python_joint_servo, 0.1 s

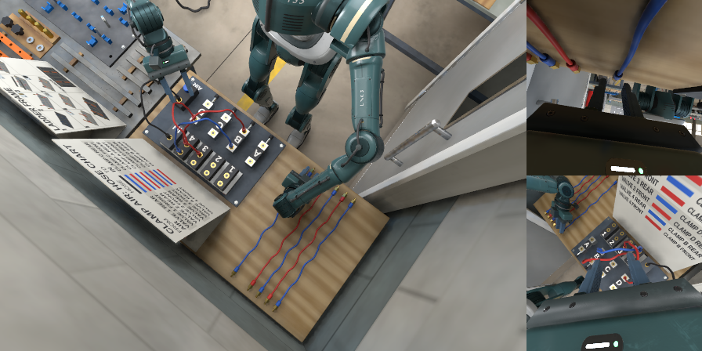R joints 93 48 -80 115 91 -63 9, 463 -69 319, 31 53 -79, 86 -50 0, 44. L joints 73 42 -113 63 112 -103 19, 349 347 30, -79 0 -62, 0 -100 0, 28. Torso joints 488. Base. Camera 640 366 1208, -15 -12 -98, -62 79 0
right.servo_j([1.617, 0.837, -1.392, 2.015, 1.591, -1.095, 0.164])
right.gripper.move(0.044)
left.servo_j([1.274, 0.731, -1.968, 1.101, 1.956, -1.794, 0.327])
left.gripper.move(0.028)
torso.move(0.488)
base.move(0.000, 0.000, 0.000)

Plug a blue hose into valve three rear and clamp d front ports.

right.servo_j([1.617, 0.837, -1.392, 2.016, 1.590, -1.095, 0.165])
left.gripper.move(0.022)
